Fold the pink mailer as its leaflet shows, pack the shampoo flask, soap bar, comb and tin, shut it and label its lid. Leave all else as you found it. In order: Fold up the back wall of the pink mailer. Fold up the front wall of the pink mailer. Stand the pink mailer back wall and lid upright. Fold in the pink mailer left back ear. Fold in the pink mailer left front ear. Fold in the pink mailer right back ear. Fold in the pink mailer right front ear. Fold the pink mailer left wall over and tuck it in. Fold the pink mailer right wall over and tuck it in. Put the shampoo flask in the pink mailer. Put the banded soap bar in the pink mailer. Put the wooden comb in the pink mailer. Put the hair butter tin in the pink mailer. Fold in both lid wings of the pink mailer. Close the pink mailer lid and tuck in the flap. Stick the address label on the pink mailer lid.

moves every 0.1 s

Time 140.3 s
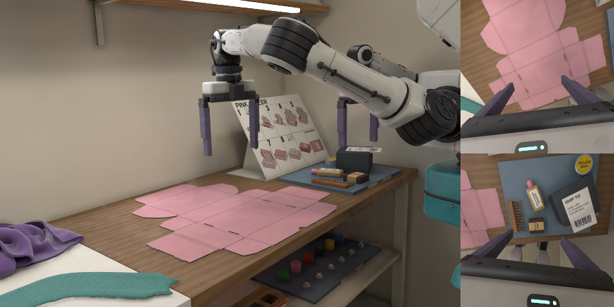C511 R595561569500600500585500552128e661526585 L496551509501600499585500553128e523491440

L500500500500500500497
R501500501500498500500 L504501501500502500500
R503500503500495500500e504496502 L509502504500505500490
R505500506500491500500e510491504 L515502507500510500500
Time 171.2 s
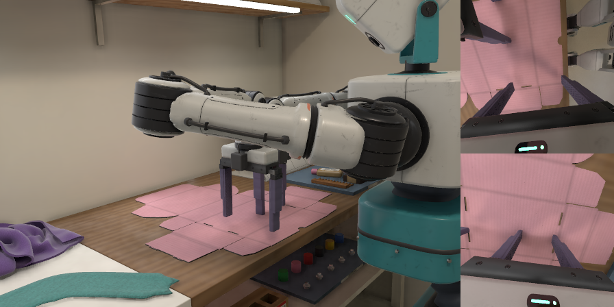C511 R520593517500600501568500574080e587527550 L504586475497600501574503432128e469513409

L496496504
L496497504
L496497504
L497497503
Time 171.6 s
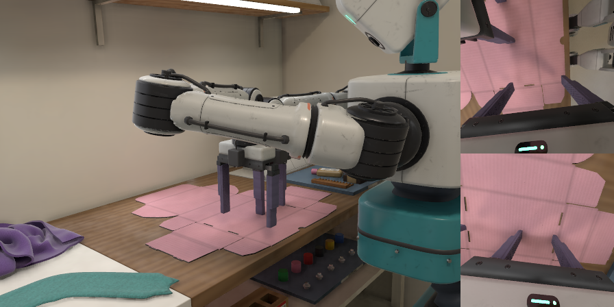C511 R520593517500600501568500574080e587527550 L503585476497600501574503432128e469512409

L497499503
hold
L498501502
L498501502
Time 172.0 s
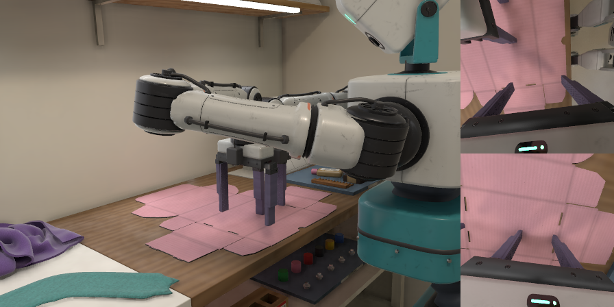C511 R520593517500600501568500574080e587527550 L502584477497600501574503432128e469512410

L498501502
hold
hold
L501503498
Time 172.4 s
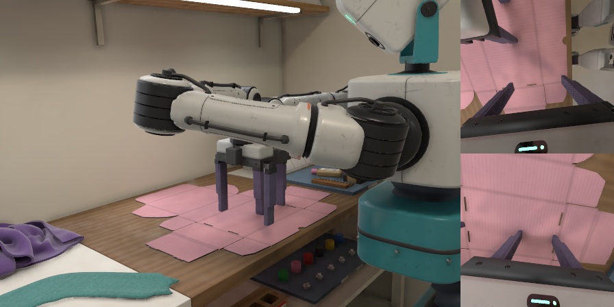C511 R520593517500600501568500574080e587527550 L502584478497600501574503432128e469512410

L503505496
L505507494
L507509493500501500500
L507510492
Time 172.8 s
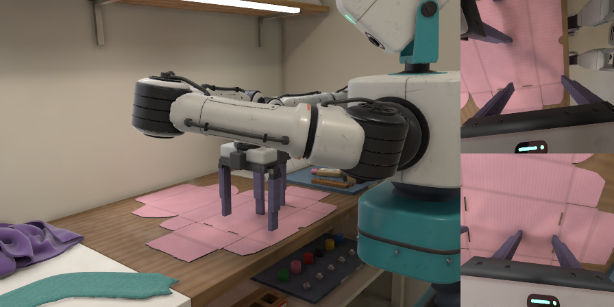C511 R520593517500600501568500574080e587527550 L504587475497600501573503432128e469513409

L507509492
L505509494
L503509496
L502508497
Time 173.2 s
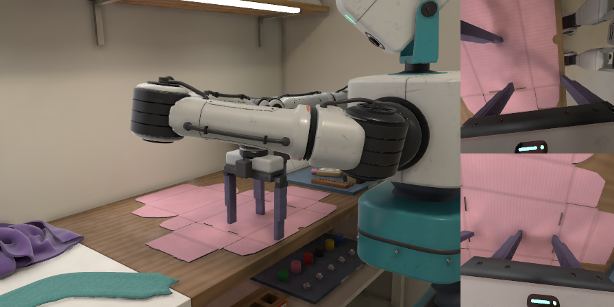C511 R520593517500600501568500574080e587527550 L507591472497600501573503432128e468515408

L501507499
L500505500
L500504501
hold
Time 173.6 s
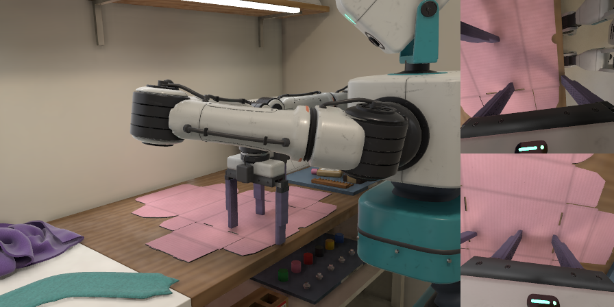C511 R520593517500600501568500574080e587527550 L507593471497600501573503432128e468516408

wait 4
L499501501
L499502501
hold
hold
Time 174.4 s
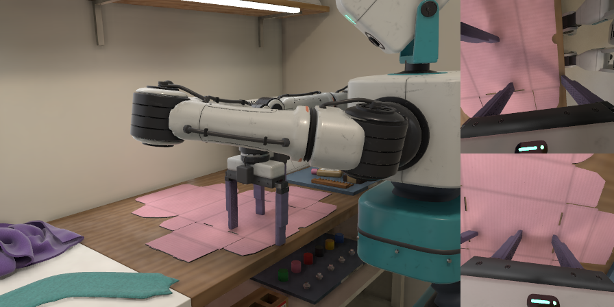C511 R520593517500600501568500574080e587527550 L507593472497600501573503432128e468516408

L499502501
hold
hold
L499502501
hold
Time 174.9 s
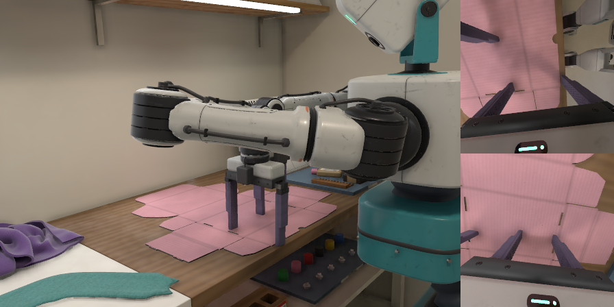C511 R520593517500600501568500574080e587527550 L507594472497600501573503432128e468517408

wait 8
L499500501
hold
L498501501
L498501501
hold
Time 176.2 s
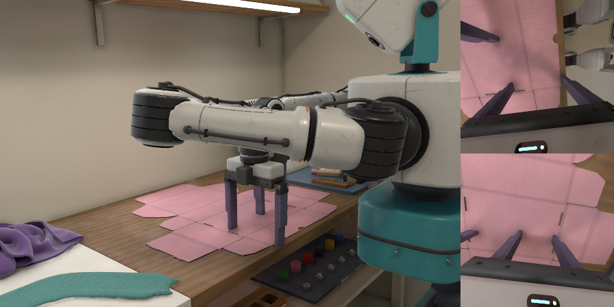C511 R520593517500600501568500574080e587527550 L507594472497600501573503432128e468517408

L499501502
hold
L498501502
hold
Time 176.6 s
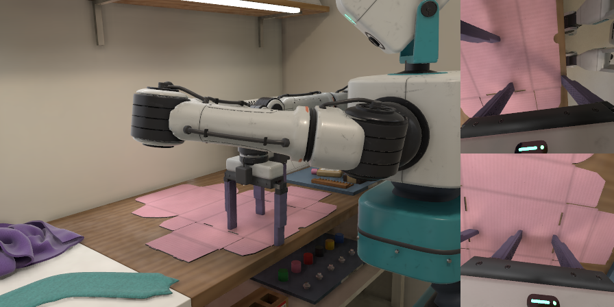C511 R520593517500600501568500574080e587527550 L506594472497600501573503432128e468517408

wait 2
L498500501
hold
L498500502
hold
L498501502
L497501503
hold
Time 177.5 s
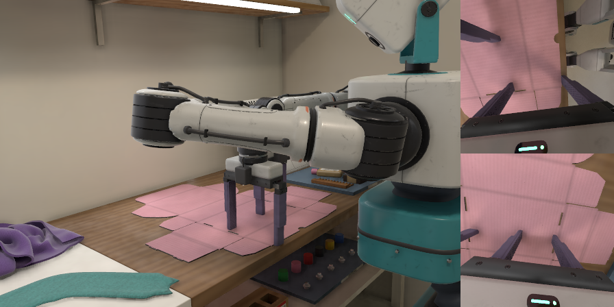C511 R520593517500600501568500574080e587527550 L506594472497600501573502432128e468517408

L499501501500500500500
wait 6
L499500501
hold
L498500502
hold
L498500502
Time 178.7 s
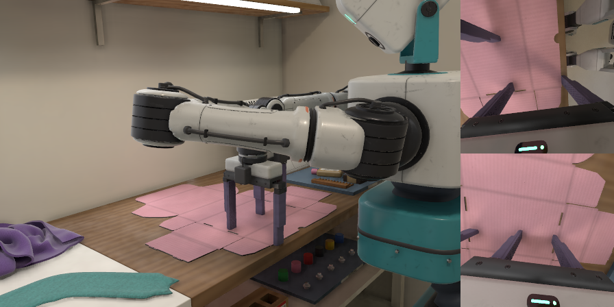C511 R520593517500600501568500573080e587527550 L506594472497600500573502432128e468517408

L498499502
L498498502
L498498502
L498498502
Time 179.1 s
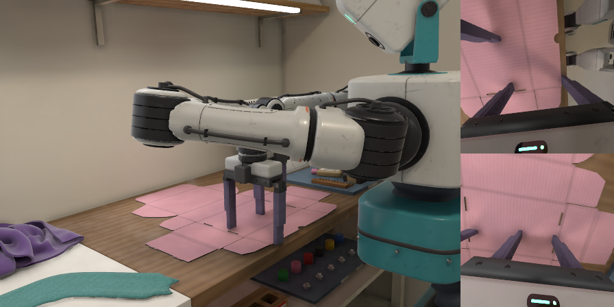C511 R520593517500600501568500573080e587527550 L506593472498600500573502432128e468517408

L498498502
hold
L498499502
hold
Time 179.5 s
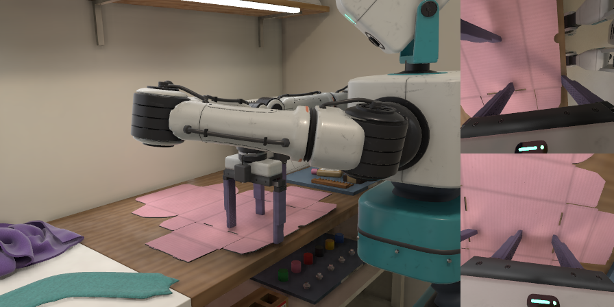C511 R520593517500600501568500573080e587527550 L506593472498600500573502432128e468517408

hold
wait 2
L498499503
L497498503
L497497503
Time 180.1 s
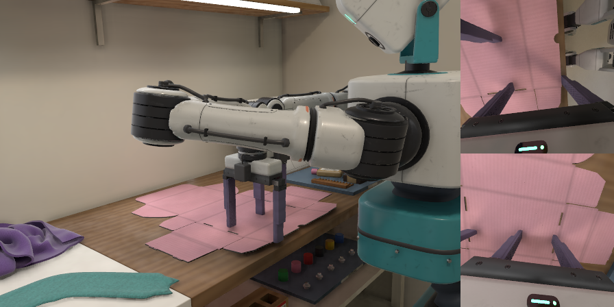C511 R520593517500600501568500573080e587527550 L506592472498600500573502432128e468516408

L497497503
L497497504
L497497504
hold
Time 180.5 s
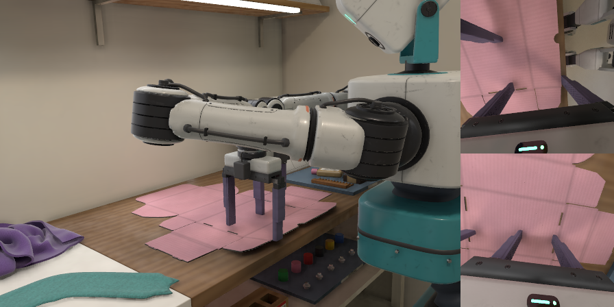C511 R520593517500600501568500573080e587527550 L506591473498600500573502431128e468516408

hold
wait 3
L497498504
L497497504
L497496504
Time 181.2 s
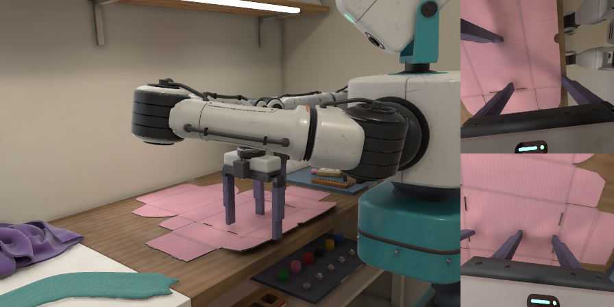C511 R520593517500600501568500573080e587527550 L506590473498600500573502431128e468516408

L497496504
L498497502
L499498501
hold
